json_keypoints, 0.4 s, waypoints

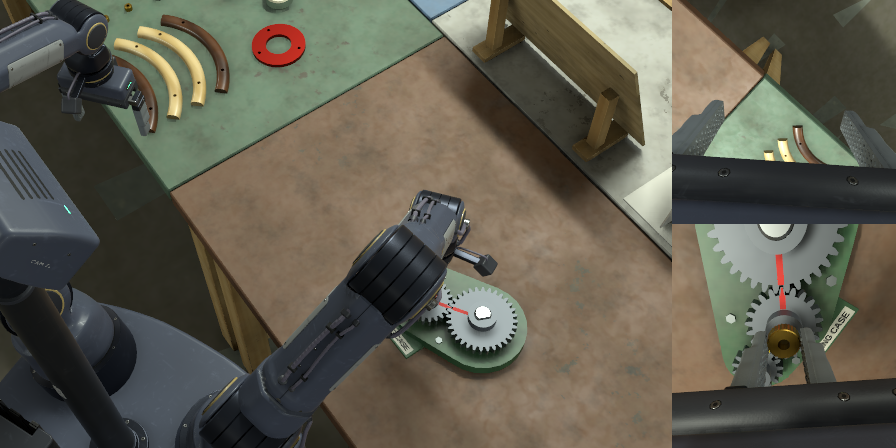R 454 -267 88, -1 0 -100, -98 -17 1, 29. L 383 300 250, 0 0 -100, -26 97 0, 108. Camera -258 -590 1569, 43 30 -85, 53 -85 -4
{"right": {"points": [455.1, -267.1, 208.0, 478.3, -262.7, 87.9, 430.3, -271.2, 88.2]}, "left": {"points": [383.5, 300.4, 370.3, 366.2, 362.0, 250.3, 399.6, 238.6, 250.3]}}

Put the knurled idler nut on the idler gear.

{"right": {"points": [455.7, -267.1, 204.8, 464.9, -265.2, 84.8, 445.2, -268.7, 84.9]}, "left": {"points": [383.4, 300.6, 370.3, 366.2, 362.1, 250.3, 399.6, 238.7, 250.4]}}
